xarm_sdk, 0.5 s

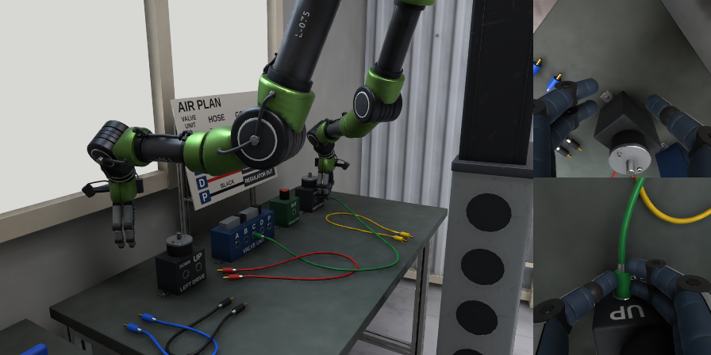R 445 -559 54, -2 10 -99, -2 99 10, 7, tips 0 -12 144, 12 11 146, -12 13 147. L 598 220 145, 1 0 -100, 64 -77 1, 45, tips 0 32 146, 12 -30 147, -12 -30 147. Base. Camera -151 847 516, 50 -83 -25, -86 -51 -2
right.set_servo_cartesian([444.8, -558.6, 53.5, 174.2, -0.9, -178.8])
right.set_gripper_position(48)
right.move_thumb(0.0, -12.2, 143.7)
right.move_index(11.5, 11.3, 146.2)
right.move_middle(-11.5, 12.8, 146.5)
left.set_servo_cartesian([598.5, 220.1, 144.9, 179.6, -0.5, 39.5])
left.set_gripper_position(302)
left.move_thumb(0.0, 31.6, 145.7)
left.move_index(11.5, -30.3, 146.6)
left.move_middle(-11.5, -30.3, 146.6)
base.move(0.0, 0.0, 0.0)

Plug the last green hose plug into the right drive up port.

right.set_servo_cartesian([444.9, -558.8, 53.3, 174.1, -1.0, -178.8])
right.set_gripper_position(163)
right.move_thumb(0.0, -21.2, 145.5)
right.move_index(11.5, 20.1, 147.0)
right.move_middle(-11.5, 20.0, 146.4)
left.set_servo_cartesian([598.4, 220.1, 144.9, 179.5, -0.5, 39.5])
left.set_gripper_position(304)
left.move_thumb(0.0, 31.2, 145.8)
left.move_index(11.5, -30.6, 146.6)
left.move_middle(-11.5, -30.6, 146.6)
base.move(-0.2, 0.0, 0.0)
